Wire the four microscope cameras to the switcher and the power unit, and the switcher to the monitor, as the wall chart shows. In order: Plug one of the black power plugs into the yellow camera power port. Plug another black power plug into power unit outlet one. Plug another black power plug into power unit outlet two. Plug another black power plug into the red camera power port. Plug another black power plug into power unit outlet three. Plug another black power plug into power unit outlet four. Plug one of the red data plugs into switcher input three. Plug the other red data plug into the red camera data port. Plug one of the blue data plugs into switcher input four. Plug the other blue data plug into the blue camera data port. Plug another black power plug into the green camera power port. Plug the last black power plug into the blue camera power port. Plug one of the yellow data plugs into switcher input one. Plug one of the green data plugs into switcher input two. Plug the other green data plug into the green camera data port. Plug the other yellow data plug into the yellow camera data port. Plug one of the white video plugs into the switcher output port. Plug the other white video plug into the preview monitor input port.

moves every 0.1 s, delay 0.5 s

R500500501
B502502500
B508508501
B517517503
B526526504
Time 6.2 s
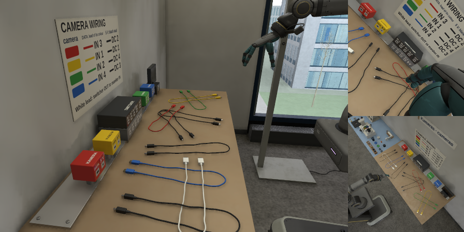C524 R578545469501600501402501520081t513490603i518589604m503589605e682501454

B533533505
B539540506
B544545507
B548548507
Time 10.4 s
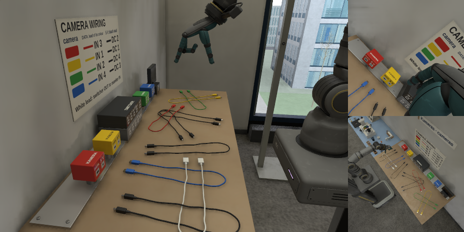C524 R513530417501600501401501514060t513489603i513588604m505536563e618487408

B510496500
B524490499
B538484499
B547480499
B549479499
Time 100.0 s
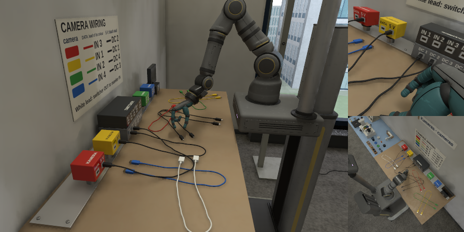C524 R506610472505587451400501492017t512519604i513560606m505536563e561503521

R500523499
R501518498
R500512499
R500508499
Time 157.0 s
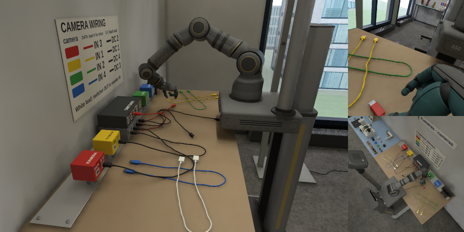C524 R499607553510587548597501478020t513517605i513562606m505536562e528523531

R502525506500505500500
R501519503
R501513502
R500509501
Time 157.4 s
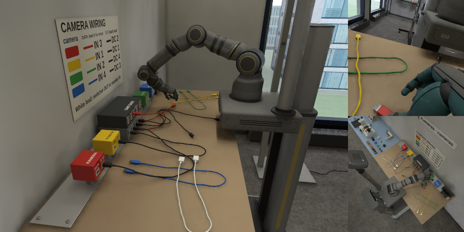C524 R500612557522587544589501454020t513517605i513562606m505536562e527531535

hold
hold
hold
R501502501500500500500
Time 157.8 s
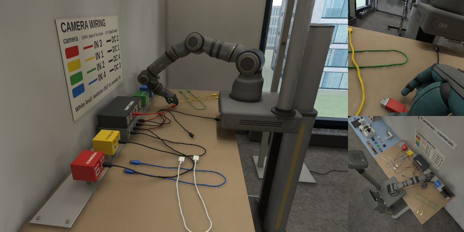C524 R501619559525587542586501448020t513517605i513562606m505536562e526537536

Rt499499500i499500499
Rt498499500
Rt499504500i499496500
Rt499505500
Ri500496500
Rt499505500i500494500
Rt499505500i500493500
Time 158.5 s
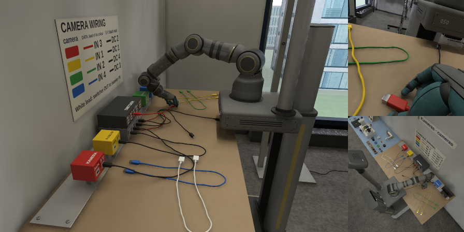C524 R501621559524587543586501448020t514517605i513562605m505536562e526538536

R500502501
Rt499505500i500492500
Rt499505500i500492499
Rt500505500i501491499
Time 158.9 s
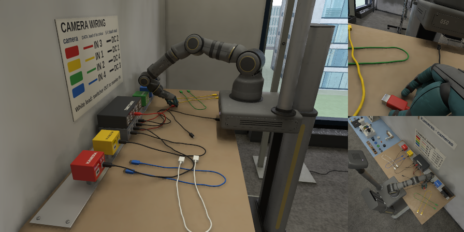C524 R501621559524587542586501448015t513520605i513560606m505536562e526538537

Rt500506500i501491499
Rt500506498i501492498
Rt500516494i502483493m500500498
Rt502525488i505474487m501500497
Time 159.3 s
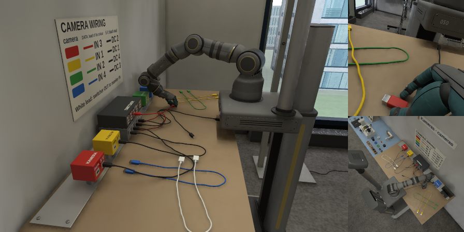C524 R501621559525587542586501448007t513526605i513554606m505536562e526538537

Rt502527487i505474486
Rt502528487i505474487m500500497
R500501501t502527488m500500497
R500494501
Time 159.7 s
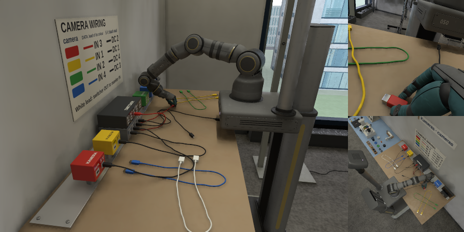C524 R501621559525587543586501448004t514527605i513551606m505536562e526538537

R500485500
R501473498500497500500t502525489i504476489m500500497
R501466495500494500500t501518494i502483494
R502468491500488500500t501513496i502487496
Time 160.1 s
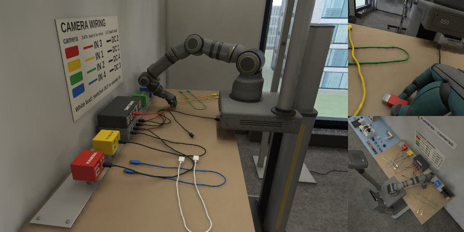C524 R501621559524587542586501448003t514528604i514550605m505536558e526538537

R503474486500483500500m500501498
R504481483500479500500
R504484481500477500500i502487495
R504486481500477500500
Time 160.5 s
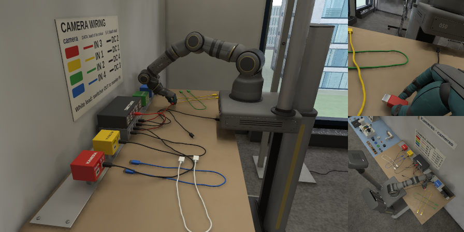C524 R501616559524587543586501449003t513528604i513550606m506536555e527535537

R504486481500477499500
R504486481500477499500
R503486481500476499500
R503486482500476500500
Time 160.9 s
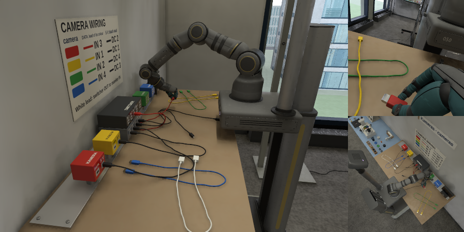C524 R502608555514587547595502468002t513529604i514549606m506537553e530523533

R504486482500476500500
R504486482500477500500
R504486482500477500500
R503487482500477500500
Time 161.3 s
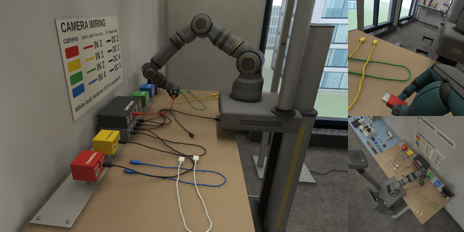C524 R503604549503587549600501492002t513529604i514549606m506537553e532515528

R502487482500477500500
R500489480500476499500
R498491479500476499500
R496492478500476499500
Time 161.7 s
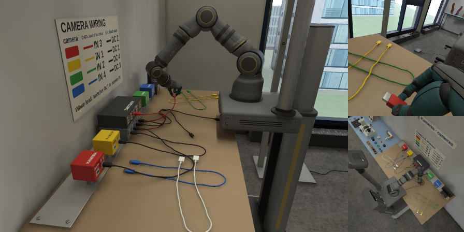C524 R503600544490587548598501517002t513529604i514549605m506537553e536507523

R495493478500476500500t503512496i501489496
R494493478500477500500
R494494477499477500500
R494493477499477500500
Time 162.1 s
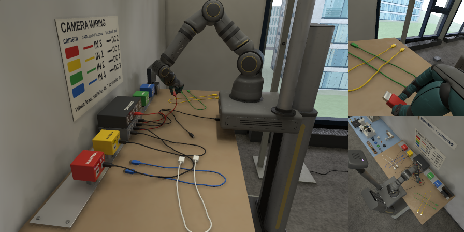C524 R503596538479587544591501541002t513529604i514549605m506537553e541502519

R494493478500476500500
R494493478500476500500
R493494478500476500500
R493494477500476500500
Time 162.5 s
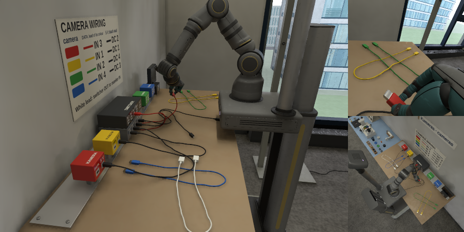C524 R501594532470587539580501560002t515529604i513549605m506537553e543499516

R493494478500476500500t499512496
R493493477500476500500
R493493478499476500500
R493493478499476500500
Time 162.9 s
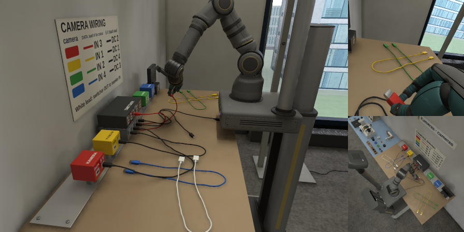C524 R498592524460587528560501580002t515529604i513549605m506537553e548495512

R493493478500477500500
R494494480500479500500
R494495482500481500500
R495496486500484500500
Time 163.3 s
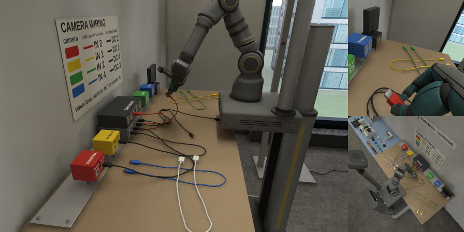C524 R496590518455587519541501591002t515529604i513549605m506537553e551493510

R496497490500488500500
hold
hold
hold
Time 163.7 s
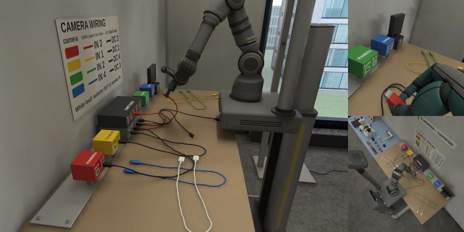C524 R493588510452587507515501599002t514529604i513549605m506537553e556490508

hold
hold
hold
hold
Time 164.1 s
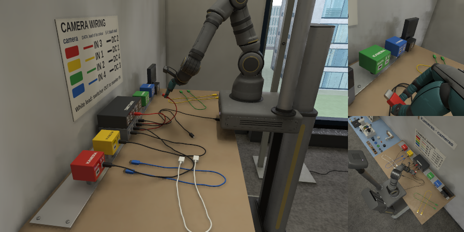C524 R492588507451587502505501600002t514529604i513549605m506537553e558490507

B499504500
B497512500
B495523500
B492535500
B489545500
B487554499
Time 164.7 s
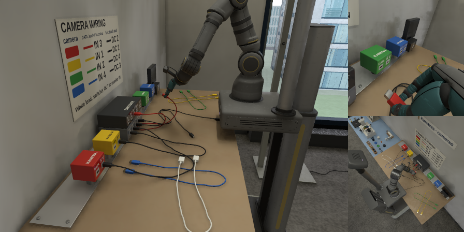C524 R492588507451587501505501600002t514529604i513549605m506537553e558490507

B486561499
B485566499
B484569500
B484569500
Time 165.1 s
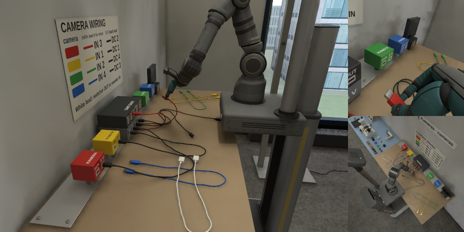C524 R493588499451587501505501600002t514529604i513549605m506537553e559490499

Rt501513496i502488496 B484568500
Rt501512496 B485564499
B486559499
B488551499
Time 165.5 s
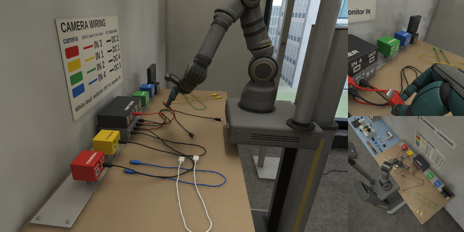C524 R495588475451587502505501600002t514529604i513549605m506537553e561490475

B490543500
B493532500
B495521500
hold
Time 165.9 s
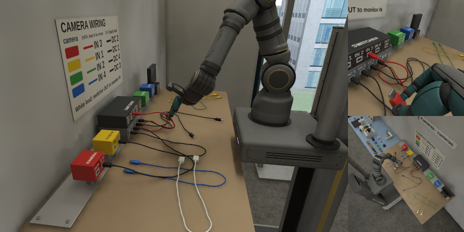C524 R498588443451587502505501600002t513529604i513549606m506537553e564490441

hold
hold
hold
hold
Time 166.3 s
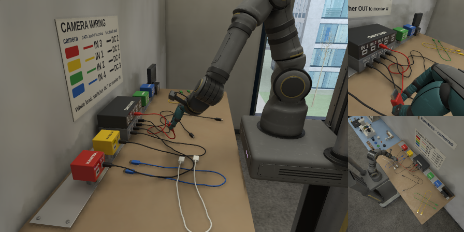C524 R499588428451587502505501600002t513529604i513549606m506537553e566490428

hold
hold
hold
hold
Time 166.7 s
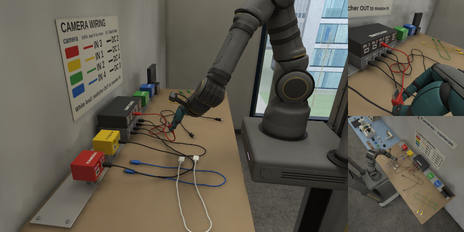C524 R500588426451587502505501600002t513529604i513549606m506537553e566490426

hold
hold
hold
hold
